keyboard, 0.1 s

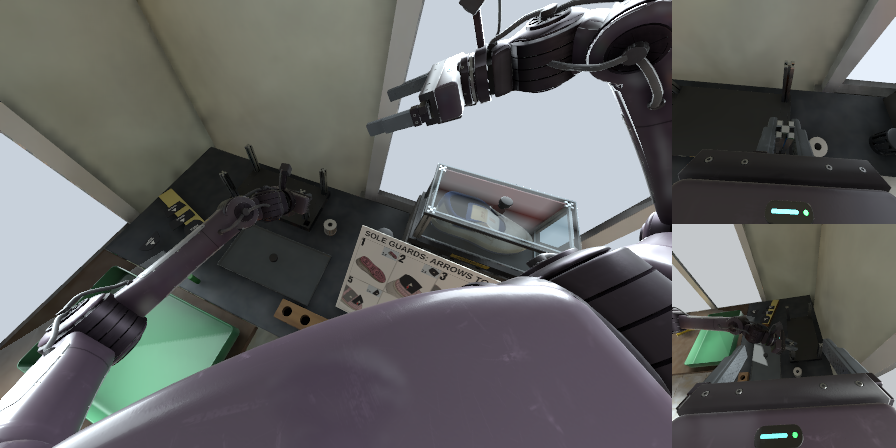R 86 247 384, -79 54 30, 39 7 92, 110. L -102 603 478, 30 67 68, 92 0 -40, 20. Base. Camera 1624, 0 85 52, 100 0 0

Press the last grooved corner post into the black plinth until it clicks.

L> x20
